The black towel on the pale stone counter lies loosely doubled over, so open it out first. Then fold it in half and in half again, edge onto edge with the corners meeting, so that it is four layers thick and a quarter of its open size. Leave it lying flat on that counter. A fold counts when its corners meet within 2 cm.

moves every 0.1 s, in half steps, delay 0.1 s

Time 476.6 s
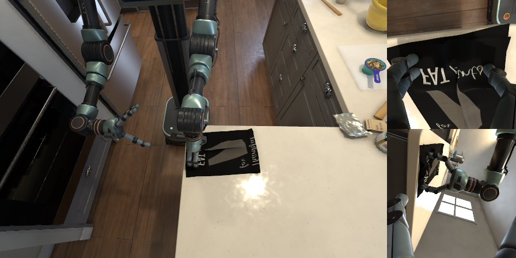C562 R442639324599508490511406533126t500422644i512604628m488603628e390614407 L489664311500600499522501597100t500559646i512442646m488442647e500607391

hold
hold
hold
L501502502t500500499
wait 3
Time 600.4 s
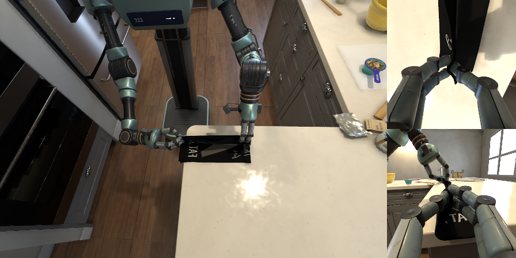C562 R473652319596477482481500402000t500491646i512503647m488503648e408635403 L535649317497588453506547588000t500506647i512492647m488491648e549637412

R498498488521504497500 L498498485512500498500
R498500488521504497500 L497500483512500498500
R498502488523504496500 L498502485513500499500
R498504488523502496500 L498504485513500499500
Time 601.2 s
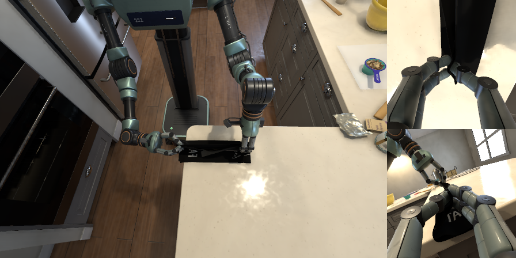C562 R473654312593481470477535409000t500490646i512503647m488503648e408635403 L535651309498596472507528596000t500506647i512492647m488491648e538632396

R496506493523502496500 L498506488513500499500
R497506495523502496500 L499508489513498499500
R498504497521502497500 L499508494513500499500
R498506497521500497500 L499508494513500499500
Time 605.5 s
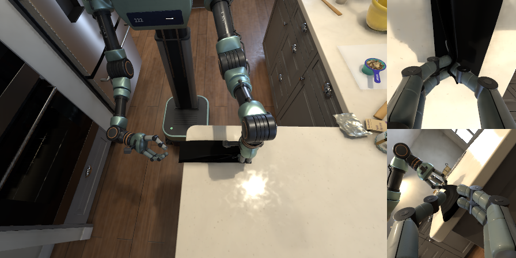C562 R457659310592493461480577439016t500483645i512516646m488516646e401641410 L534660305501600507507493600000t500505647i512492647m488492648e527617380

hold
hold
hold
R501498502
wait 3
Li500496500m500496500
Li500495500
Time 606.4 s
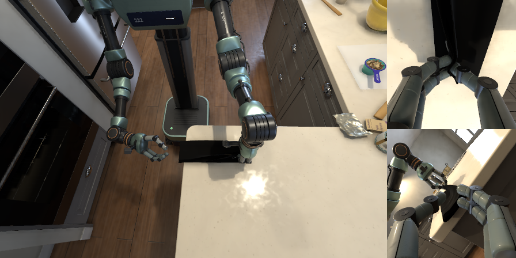C562 R457659310592493461480577439016t500483645i512516646m488516646e401640409 L534660305501600507507493600000t500505647i512492647m488491648e527617380

Li500493502m500494501
Li500492502m500493501
Li500492501m500493500
Lm500494500
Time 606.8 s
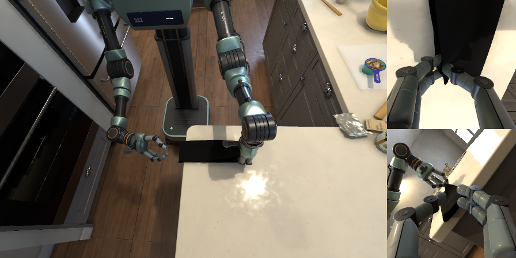C562 R457659310592493461480577439016t500483645i512516646m488516646e401640409 L534660305501600507507493600000t500493641i512480650m488481649e527617380

Li500494500m500493500
Li500493500m500493500
Li500493500m500492500
Li500493500m500492500
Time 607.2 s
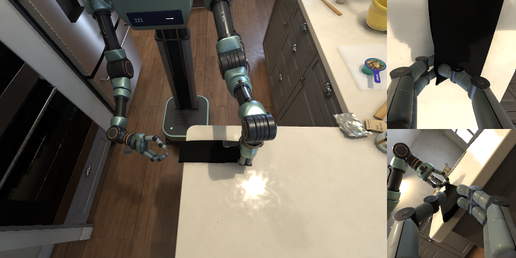C562 R457659310592493461480577439016t500483645i512516646m488516646e401640409 L534660305501600507507493600000t500489638i512473650m488473649e527617380

Li500493500m500492500
Li500493500m500492500
Li500493500m500492500
Li500493499m500492499
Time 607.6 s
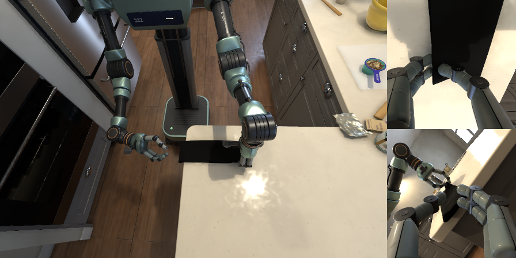C562 R457659310592493461480577439016t500483645i512516646m488516646e401640409 L534660305501600507507493600008t500489638i512465650m488464649e527617380

Li500493499m500493499
Li500493499m500493499
Li500493499m500493499
Li500493499m500493499
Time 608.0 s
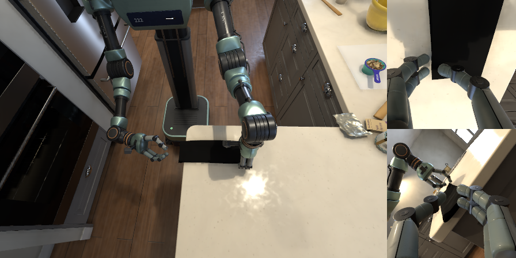C562 R457659310592493461480577439016t500483645i512516646m488516646e401640409 L534660305501600507507493600016t500489638i512457649m488456648e527617380

Rt500496500i500504500m500504500 Lt500511504i500516498m500515499
R497496502t500488500i500512500m500512500 L498496504t500538508m500519499
R493494504t500480500i500520500m500520500 L497494506497500499500t500533507m500518499
R490492503t500475500i500526500m500525500 L494494510496500500500t500528504
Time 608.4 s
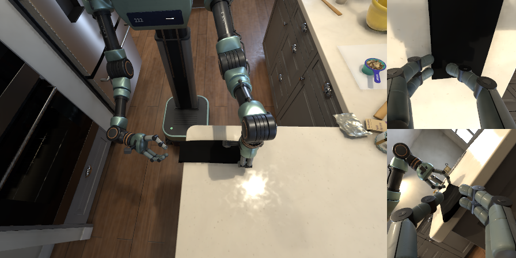C562 R457659310592493461480577439029t500476646i512522646m488523646e401640409 L534660305501600507507493600025t500509644i512468647m488466647e527617380

R489494501t500472500i500528500m500528500 L495492512496500500500t500513500
R488492500t500472500i500529500m500529500 L496494514496500500500
R487490501t500479500i500521500m500521500 L495496515496500500500
R487490501 L495502515496500500500
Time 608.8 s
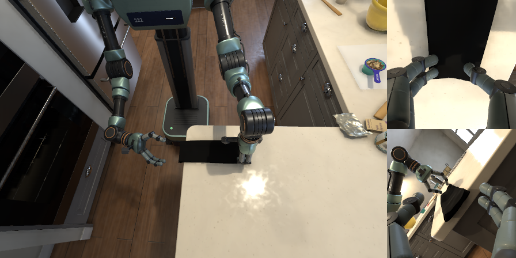C562 R454658310592493461481577439094t500444646i512555647m488555647e400641410 L533659307501600503507497600040t500528646i512472647m488471647e528621382

R488490502 L495504512496500500500
R490492503 L497504511
R494494501 L498502508498500501500
L497502506498500501500
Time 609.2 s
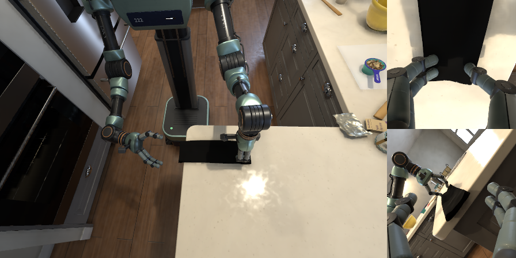C562 R452656310592493461480577439109t500436646i512562647m488562647e399641410 L532660309501600501507499600040t500529646i512472647m488471647e528625385

hold
L498498501
hold
hold
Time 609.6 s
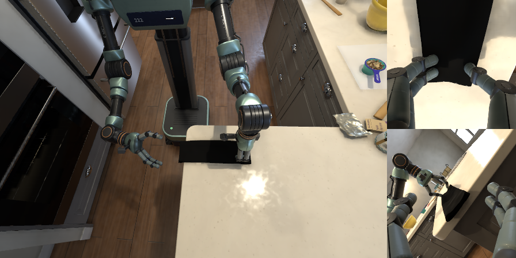C562 R452656309592493461480577439109t500436646i512562647m488562647e398641410 L532660310500600500507500600040t500529646i512472647m488471647e529626386

L499500503
L499502503
L499506503
L499506503
L499504503
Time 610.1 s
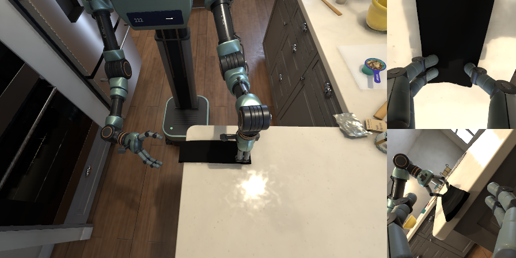C562 R452656309592493461480577439109t500436646i512562647m488562647e399641410 L532661310500600500507500600040t500529646i512472647m488471647e529626386

L499504503
L499504503
L499504503
L499506503
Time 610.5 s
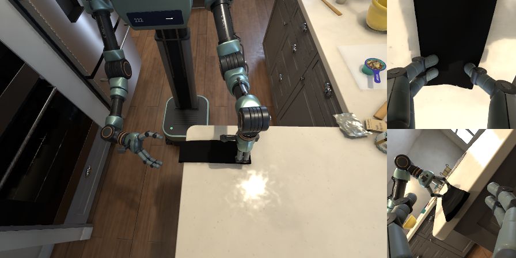C562 R452656309592493461480577439109t500436646i512562647m488562647e399641410 L532663310500600500507500600040t500529646i512472647m488471647e529626387

L499498503
hold
hold
hold
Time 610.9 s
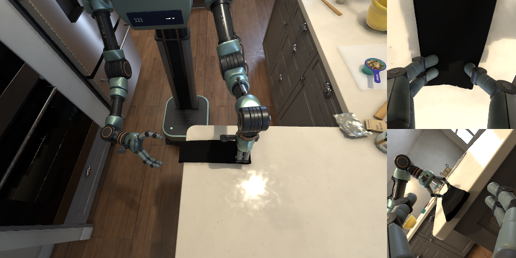C562 R452656310592493461481577439109t500436646i512562647m488562647e399641410 L532663310500600500507500600040t500529646i512472646m488471647e528626387

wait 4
L498500501t500501499
hold
L499500503
Lm500501500
L499500503
Lt500499500i500502500m500503499
L501502502t500495500i500505499m500505499
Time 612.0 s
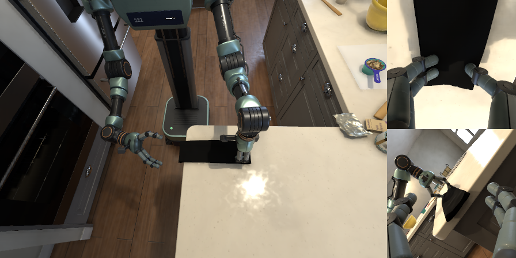C562 R452656309592493461480577439109t500436646i512562647m488562647e398641410 L532663310500600500507500600040t500530645i512472646m488472647e528626387

L504502502t500493499i500506499m500506499
L508500502
L511500503t500497500
L513500502m500502500
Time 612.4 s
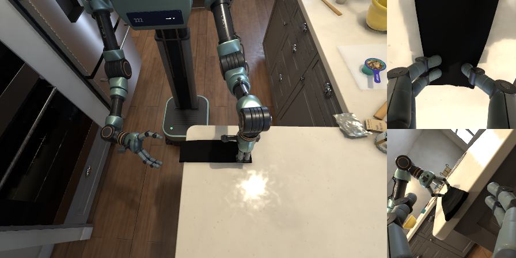C562 R452656309592493461480577439109t500436646i512562647m488562647e398641410 L533663310500600500507500600029t500524644i512477646m488477646e529626387

L514500501
L515500503t500501501i500500501
L517500502m500500501
L516500500
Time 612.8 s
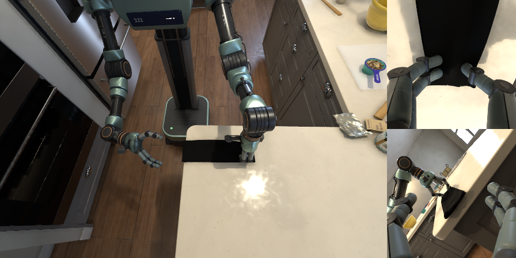C562 R452656309592493461480577439109t500436646i512562647m488562647e398641410 L536663309500600500507500600029t500524645i512478646m488479646e531625387

L514502501
L517502502
L517500502
L517500502
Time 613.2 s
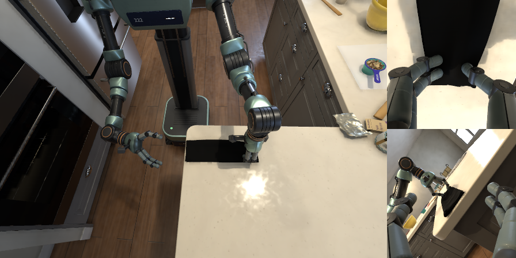C562 R452656310592493461481577439109t500436646i512562647m488562647e398641410 L539663309500600500507500600029t500525645i512479646m488479646e533624387

L516502500
L514502501
L513500502
L513500502
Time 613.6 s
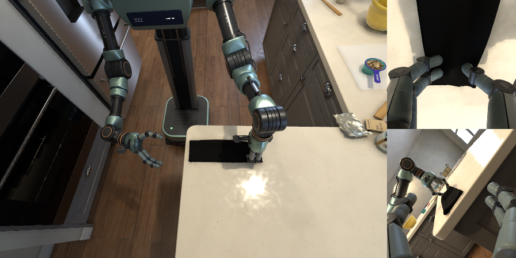C562 R452656310592493461481577439109t500436646i512562647m488562647e398641410 L543663309500600500507500600029t500525645i512479646m488479646e535623386

L510502501
L508500502
L506500503
L504502502
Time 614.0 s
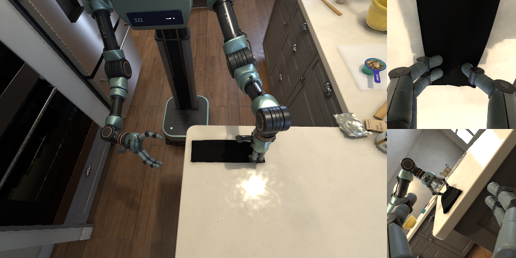C562 R452656309592493461480577439109t500436646i512562647m488562647e399641410 L545663309500600500507500600029t500525645i512478646m488479646e536623386

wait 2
L499498503
L501500502t500502500i500497500m500497500
Lt500505500i500493500m500493500
Lt500507500i500491500m500490500
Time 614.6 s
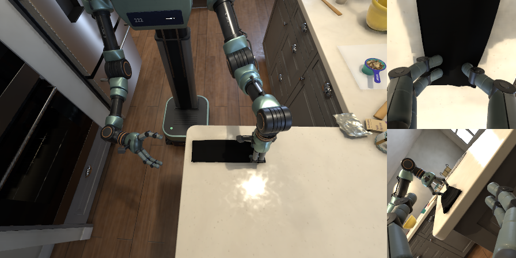C562 R452656309592493461480577439109t500436646i512562647m488562647e398641410 L546663309500600500507500600030t500525645i512478646m488478646e536623386

Lt500506501i500491501m500491501
Lt500505500i500493501m500492501
Lt500505500i500494501m500493501
Li500494501m500493501
Lt500505501i500494501
